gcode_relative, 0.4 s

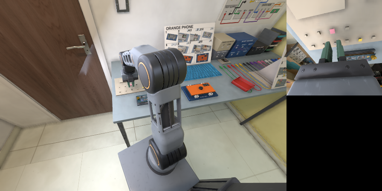R 492 -28 54, 0 0 -100, -24 -97 1, 16. Base. Head -27 51. Camera 8 131 545, 56 -29 -77, -46 -89 0

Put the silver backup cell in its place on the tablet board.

G91 G1 X1.0 Y-0.2 Z-14.1
